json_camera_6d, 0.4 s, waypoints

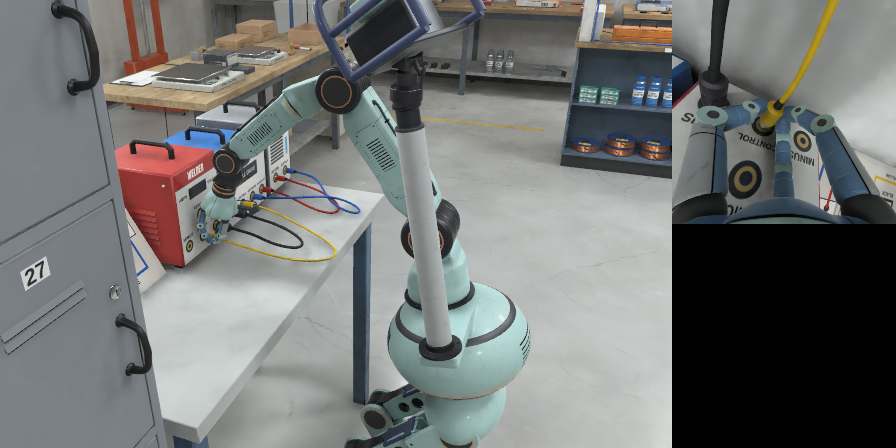R -329 38 1661, -30 79 53, -38 42 -83, 10, tips 0 -29 146, 4 1 146, -5 2 147. Base. Camera 1696, -1 -89 -45
{"arm": {"position": [-0.329, 0.038, 1.661], "rotation": [0.876, 0.449, -0.176, -0.379, 0.416, -0.826], "gripper": 0.010, "thumb": [0.000, -0.029, 0.146], "index": [0.004, 0.001, 0.146], "middle": [-0.005, 0.002, 0.147]}, "base": [0.000, 0.000, 0.000]}

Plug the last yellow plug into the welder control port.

{"arm": {"position": [-0.332, 0.037, 1.663], "rotation": [0.864, 0.479, -0.157, -0.381, 0.417, -0.825], "gripper": 0.036, "thumb": [0.000, 0.002, 0.130], "index": [-0.033, -0.019, 0.107], "middle": [0.033, -0.019, 0.107]}, "base": [0.000, 0.000, 0.000]}
